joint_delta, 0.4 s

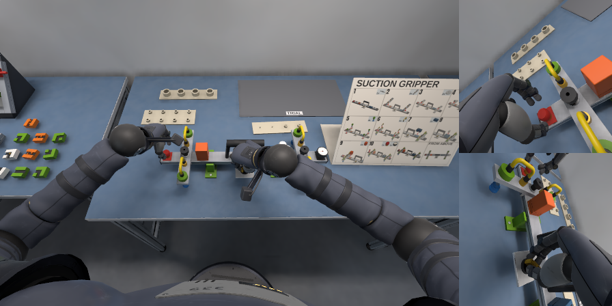R joints 32 26 -63 110 23 -65 9, 458 -5 89, 19 -11 -98, 56 83 1, 4, tips 16 38 124, 25 59 126, 7 56 125, -10 42 56, -22 42 51. L joints 11 43 -28 118 17 -75 47, 489 256 110, 2 -1 -100, -99 -12 -2, 38, tips 15 -20 124, 24 -74 126, 6 -73 125, -10 -40 66, -21 -39 59. Torso joints 812. Base. Head 6 57. Camera 119 8 690, 54 6 -84, 10 -99 0

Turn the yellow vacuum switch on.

R451422520501310346704496t501518493i497486495m498491495r500501500l500500500 L501500500502500497500500t500500500m500501500r500500500l500500500 T499 E500500
